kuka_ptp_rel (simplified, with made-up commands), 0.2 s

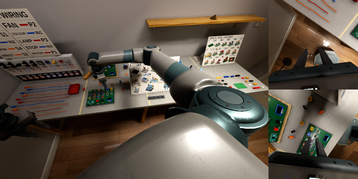R joints 73 24 -84 91 74 -89 -17, 631 -89 108, 2 0 -100, -99 12 -2, 22. L joints 98 61 -119 118 -97 69 73, 504 355 126, 0 0 -100, 27 -96 0, 50. Torso joints 780. Base. Head -33 54. Camera 118 -39 695, 49 -32 -81, -55 -84 0

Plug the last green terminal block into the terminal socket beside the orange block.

R: PTP_REL {A1 -0.58, A2 7.66, A3 0.07, A4 9.14, A5 0.23, A6 -0.10, A7 -2.79}
R: GRIP(24.9)
